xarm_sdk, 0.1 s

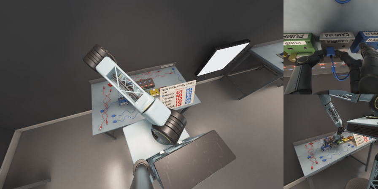R 561 12 919, 50 2 -86, 13 99 10, 19, tips 0 -23 176, 30 95 176, 0 20 177, -30 103 173. Camera 4 176 1895, 49 -21 -85, -40 -92 0
arm.set_servo_cartesian([560.5, 12.4, 918.9, 173.6, 29.6, 169.1])
arm.set_gripper_position(109)
arm.move_thumb(0.0, -22.6, 175.7)
arm.move_index(30.3, 95.0, 175.7)
arm.move_middle(0.0, 20.2, 177.5)
arm.move_ring(-30.3, 103.2, 172.7)

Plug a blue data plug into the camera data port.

arm.set_servo_cartesian([560.6, 12.6, 916.8, 173.5, 29.6, 169.0])
arm.set_gripper_position(26)
arm.move_thumb(0.0, 1.4, 165.1)
arm.move_index(30.3, 94.4, 175.8)
arm.move_middle(0.0, -16.1, 159.1)
arm.move_ring(-30.3, 100.2, 174.7)
